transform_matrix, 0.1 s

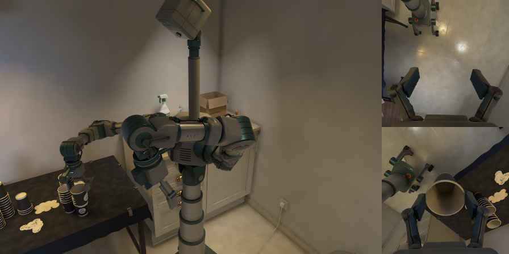R 485 -270 174, 0 0 -100, 66 -76 0, 74. L 462 353 488, -24 -1 -97, 0 100 -1, 96. Base. Camera 797 819 959, -63 -65 -42, -72 69 0
right matrix: 0.755 0.655 0.000 0.485 0.655 -0.755 0.000 -0.270 0.000 0.000 -1.000 0.174; gripper: 0.074
left matrix: -0.970 0.000 -0.242 0.462 0.002 1.000 -0.006 0.353 0.242 -0.006 -0.970 0.488; gripper: 0.096
base: 0.000 0.000 0.000

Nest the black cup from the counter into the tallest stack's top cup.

right matrix: 0.755 0.655 0.003 0.485 0.655 -0.755 0.001 -0.269 0.003 0.001 -1.000 0.174; gripper: 0.073
left matrix: -0.970 0.000 -0.242 0.461 0.001 1.000 -0.004 0.354 0.242 -0.005 -0.970 0.488
base: 0.016 0.010 0.052
